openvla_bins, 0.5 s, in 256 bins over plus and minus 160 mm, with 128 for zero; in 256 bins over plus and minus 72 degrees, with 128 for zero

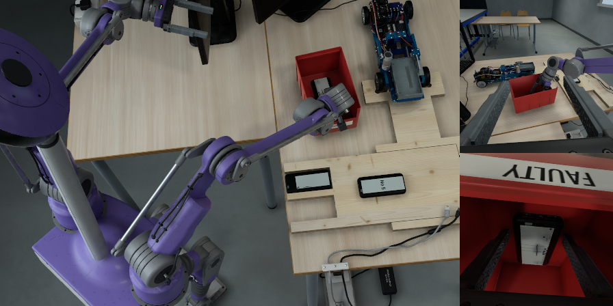R 313 -164 1942, 3 -5 100, -98 22 4, 80. L -65 -360 1656, 98 21 6, -16 85 -51, 80. Camera 1719, -13 -44 -89

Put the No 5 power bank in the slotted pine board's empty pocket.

126 121 114 128 128 128 254 128 128 128 128 128 128 255
